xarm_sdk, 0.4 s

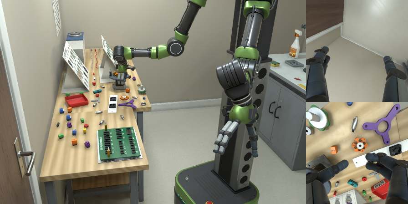R 472 -483 899, 3 3 -100, 61 79 4, 36, tips 0 -27 129, 12 26 131, -12 26 130. L 532 686 1123, 33 34 -88, -94 6 -33, 126, tips 0 75 145, 12 -74 147, -12 -74 147. Base. Camera 1101 1258 1654, -40 -81 -43, -90 44 1
right.set_servo_cartesian([472.0, -482.8, 899.2, 177.9, 0.3, 142.6])
right.set_gripper_position(240)
right.move_thumb(0.0, -26.9, 129.3)
right.move_index(11.5, 26.0, 130.5)
right.move_middle(-11.5, 25.6, 130.4)
left.set_servo_cartesian([531.7, 685.8, 1122.7, -159.2, 20.2, -86.4])
left.set_gripper_position(850)
left.move_thumb(0.0, 75.2, 145.4)
left.move_index(11.5, -74.1, 146.5)
left.move_middle(-11.5, -74.1, 146.5)
base.move(0.0, 0.0, 0.0)

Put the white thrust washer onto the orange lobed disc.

right.set_servo_cartesian([476.8, -463.7, 854.1, 177.5, 0.4, 139.8])
right.set_gripper_position(239)
right.move_thumb(0.0, -27.0, 129.4)
right.move_index(11.5, 25.6, 130.0)
right.move_middle(-11.5, 24.7, 130.0)
left.set_servo_cartesian([531.7, 685.9, 1122.7, -159.2, 20.2, -86.4])
